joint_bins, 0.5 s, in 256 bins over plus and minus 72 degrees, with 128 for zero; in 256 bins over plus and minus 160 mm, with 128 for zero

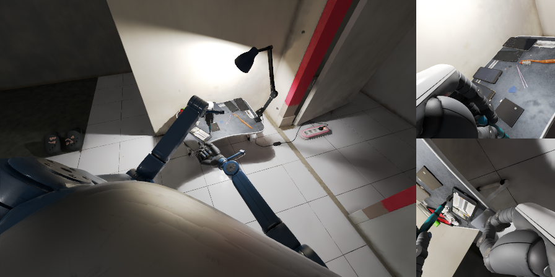R joints 23 -2 -57 67 85 -18 110, 654 373 364, 32 87 38, 13 35 -93, 0, tips 46 111 135, 41 156 173, 7 57 91, -14 54 83, -31 53 78. L joints 17 21 -6 97 7 -74 31, 790 387 383, 9 -5 -100, -93 -37 -6, 2, tips 22 -56 176, 34 -79 177, 9 -80 177, -14 -61 79, -32 -60 72. Torso joints 6. Camera 123 39 1115, 57 30 -76, 47 -88 0

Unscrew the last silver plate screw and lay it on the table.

128 128 128 128 127 128 129 0 128 128 128 128 128 128 128 128 128 128 128 128 128 128 128 134 112 127 122 87 105 170 0 128 128 128 128 128 128 128 128 128 128 128 128 128 128 128 127
